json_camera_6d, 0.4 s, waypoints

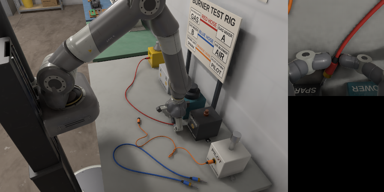R 159 150 1065, 1 75 66, -21 -65 73, 11, tips 0 -19 158, 30 124 158, 0 15 160, -30 124 157. Base. Camera 804, -2 -77 -64
{"arm": {"position": [0.159, 0.150, 1.065], "rotation": [-0.977, 0.148, -0.151, -0.211, -0.645, 0.734], "gripper": 0.011, "thumb": [0.000, -0.019, 0.158], "index": [0.030, 0.124, 0.158], "middle": [0.000, 0.015, 0.160], "ring": [-0.030, 0.124, 0.157]}, "base": [0.000, 0.000, 0.000]}

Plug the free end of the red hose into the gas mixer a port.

{"arm": {"position": [0.159, 0.150, 1.065], "rotation": [-0.978, 0.150, -0.143, -0.207, -0.646, 0.735], "gripper": 0.003, "thumb": [0.000, -0.016, 0.157], "index": [0.030, 0.124, 0.158], "middle": [0.000, 0.008, 0.158], "ring": [-0.030, 0.123, 0.159]}, "base": [0.000, 0.000, -0.001]}
